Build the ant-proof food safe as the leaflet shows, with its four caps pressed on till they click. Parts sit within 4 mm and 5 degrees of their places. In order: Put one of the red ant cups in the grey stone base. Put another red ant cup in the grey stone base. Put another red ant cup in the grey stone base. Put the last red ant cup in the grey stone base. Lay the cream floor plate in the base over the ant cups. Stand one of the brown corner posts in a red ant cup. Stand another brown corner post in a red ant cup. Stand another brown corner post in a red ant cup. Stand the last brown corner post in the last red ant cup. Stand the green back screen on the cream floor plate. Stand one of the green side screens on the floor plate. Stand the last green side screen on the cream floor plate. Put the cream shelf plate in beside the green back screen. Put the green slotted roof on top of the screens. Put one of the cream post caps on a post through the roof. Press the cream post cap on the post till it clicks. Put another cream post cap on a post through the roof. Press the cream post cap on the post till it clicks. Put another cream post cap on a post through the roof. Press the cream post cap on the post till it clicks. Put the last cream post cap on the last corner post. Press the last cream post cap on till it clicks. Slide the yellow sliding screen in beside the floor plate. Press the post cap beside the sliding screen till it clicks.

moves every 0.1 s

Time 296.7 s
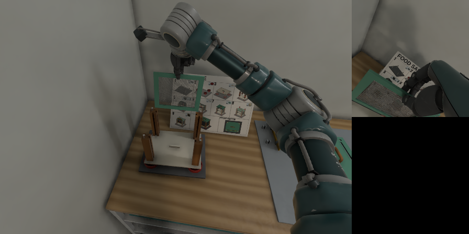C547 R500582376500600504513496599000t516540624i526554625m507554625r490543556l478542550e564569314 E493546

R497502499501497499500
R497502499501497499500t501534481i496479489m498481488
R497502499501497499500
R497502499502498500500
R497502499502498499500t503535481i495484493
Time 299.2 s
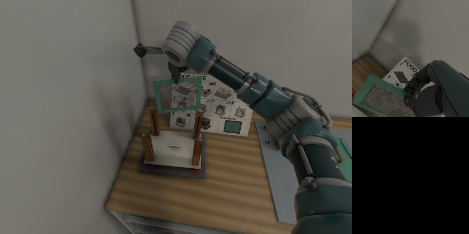C547 R497588378502599512499488599000t513540623i522554625m503554625r490543556l478542550e566573313 E493546

R499493498t507520492i499487494m502489494
R499494499t504519493i497489496m504494497
Rt502518493i496490496
R498499498500501500500i497490496m500493496
R498499498500502501500t501517494
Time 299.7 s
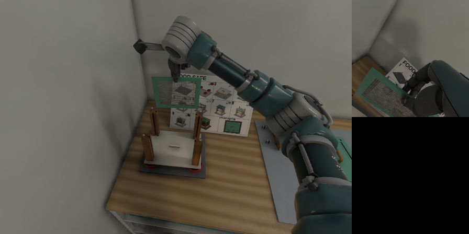C547 R497586378502599512499488599000t517538624i524554625m506553624r490543556l478542550e566572313 E493546

Rt501516494
R499500499500501500500i497491496
R499500499500502500500t500516494i497492497m500494497
hold
hold
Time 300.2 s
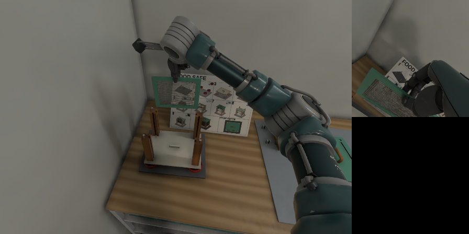C547 R497586378501599511503489599001t516538624i524554625m505553624r490543556l478542550e565572313 E493546

R499499499500501500500
R499499499500502500500
R498499499
R498499499501502501500
hold
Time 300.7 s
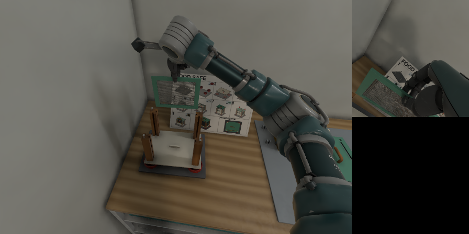C547 R497586378501599511505489599001t516538624i524554626m505553624r490543556l478542550e564572314 E493546

R499499498500502500500
R499499499500502500500
R499499499
R500499499500501500500t499515494i498491496
R500499499500502500500
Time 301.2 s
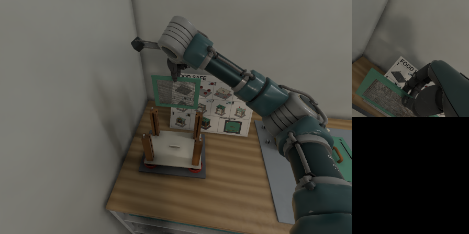C547 R497585378501599512508488599001t516538624i524554625m505553624r490543556l478542550e564572314 E493546

hold
R498499498500502501500
R498499498
R498499499500501500500t500516494i498492497m501495497
R498499499500501500500
